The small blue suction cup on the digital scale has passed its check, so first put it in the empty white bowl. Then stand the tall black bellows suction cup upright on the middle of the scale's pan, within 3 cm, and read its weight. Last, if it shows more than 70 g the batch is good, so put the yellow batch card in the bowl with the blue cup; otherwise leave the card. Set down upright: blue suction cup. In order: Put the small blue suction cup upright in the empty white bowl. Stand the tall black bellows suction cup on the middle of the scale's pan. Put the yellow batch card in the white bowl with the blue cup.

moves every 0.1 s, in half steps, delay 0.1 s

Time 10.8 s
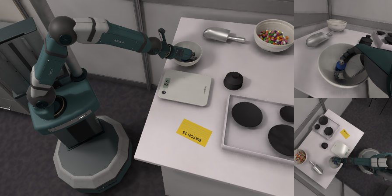C555 R523706450518583553595500468044t516517624i521576626m504576625e414619405

R497440491504504499500
R496416488505506497500
R496426488
R497460495503502499500
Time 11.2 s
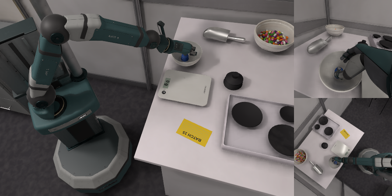C555 R523692448520581555594500466044t515518624i521576626m504576625e409615403

R500490500
hold
hold
R511468478505508497500t500488500i500512500m500512500
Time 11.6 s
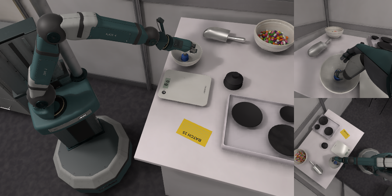C555 R523690448521581555594500465044t515518624i521576626m504576625e407613402

R528444454510516495500t500476500i500524500m500524500
R543450432513520494500t500475499i500525499m500526500
R557478424513522492500t500482499
R566496421513524492500
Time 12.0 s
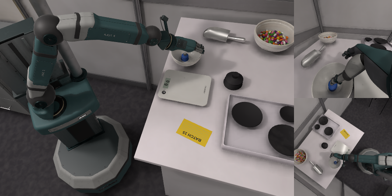C555 R529681438530576558589499455090t515495624i522600625m504600626e406613399

R567500417514524490500
R566502416514524490500
R566502416514522490500
R566504416512522489500
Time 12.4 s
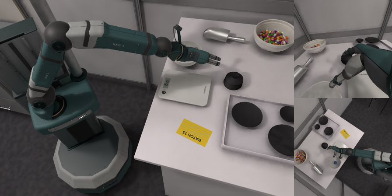C555 R544681422544568559580499441096t515490624i522603625m504604625e413617396

R566510416513520487500
R562524420512520489500
R558534426512518489500
R545538439509514490500
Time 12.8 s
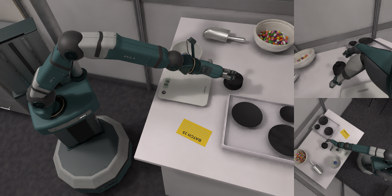C555 R558684406557559558571500430096t515490624i522603625m504604625e422624391

R532536456506510494500
R516522476
R506508489501502498500
hold
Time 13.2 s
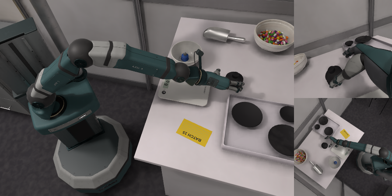C555 R564690399562555557567500426096t515490624i522603625m504604625e429631389

hold
hold
hold
R508514509
R517528518500498500500
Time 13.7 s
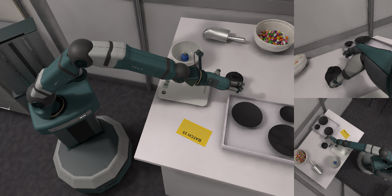C555 R564690399562554556567500426096t515490624i522603625m504604625e429631389

R527544528500496500500
R532550532500496500500
R530550529500496500500
R525542525
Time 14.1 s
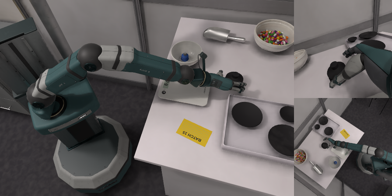C555 R570699405560555558569500428096t515490624i522603625m504604625e434638390

R519530519501498498500
R514522515501498498500
R508512507
hold
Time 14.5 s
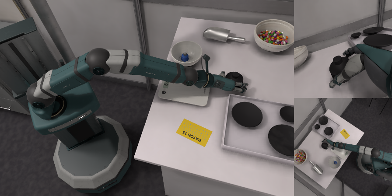C555 R573705408560554559571500429096t515490624i522603625m504604625e439645392

R500498500
hold
Rt500507501i500494501m500495500
Ri500493501
hold
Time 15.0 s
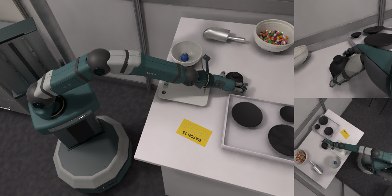C555 R574705408560554559571500429093t515493624i521600625m504602625e439646392

Rt500504500i500496500m500495500
Rt500504500i500496500m500495500
Rm500495500
Rt500504500i500496500m500495500
Rt500504500i500496500m500495500
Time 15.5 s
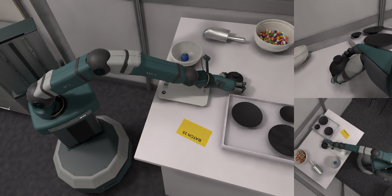C555 R574705408560554559571500429079t515500625i521593626m504595625e439646392

Rm500495500
Rt500503500i500496500m500495500
Rt500503500i500496500m500501500
Rt500499500m500501500
Ri500501500m500500499
Rt500506500i500497500m500496500
Rt500515500i500492500m500494500
R500498500t501520500i499488500m500493500
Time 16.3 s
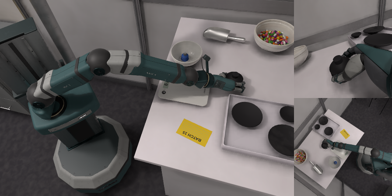C555 R574705408560554559571500429071t515503625i521588626m504591625e439646392

R500494500
R498480499t501519499i499488499m500492499
R498464499t501518499i500488499
R498456499
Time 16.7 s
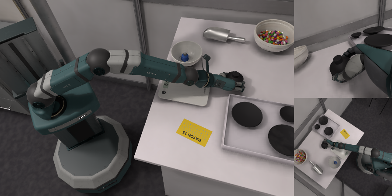C555 R574704409560554559571500429067t515506625i521586626m504590625e439645392

R501460498i500488499m501492499
R500474500
hold
hold
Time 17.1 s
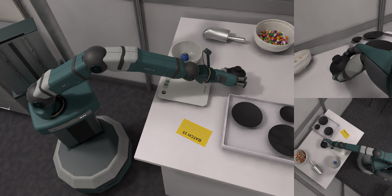C555 R574696408560554559570500429063t515508625i521584625m504588625e437642392

R500500500
R496498499
R478490497
R451480494
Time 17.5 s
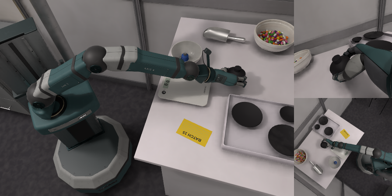C555 R573696408560554559571500429063t515508625i521584625m504587625e437642392

R422474493
R403478493
R391486493
R387494492499500502500
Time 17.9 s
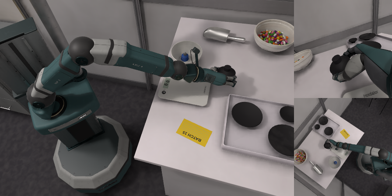C555 R559692407560554559570500429063t515508625i521584625m504587625e427629391

R387500492
R389502493
R392510494
R403522495
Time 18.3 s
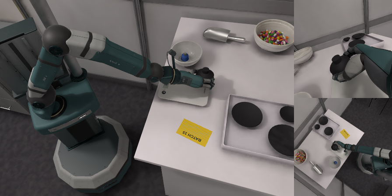C555 R536691405560554559570500428063t515508625i521584625m504587625e411615390

R434534497501500503500
R466540499
R489536501
R497524501
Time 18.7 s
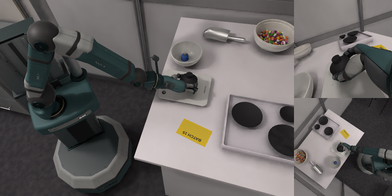C555 R522697404560554559569500428062t515508625i521584625m504587625e405611390

hold
R500506500
Rt499517499m499494500
hold
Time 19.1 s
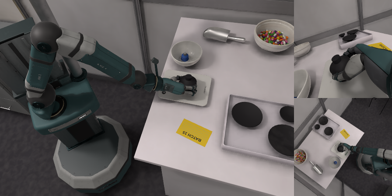C555 R521700404560554559569500428062t517508625i521584625m505587625e406612390

R500500500500500500500
hold
hold
hold
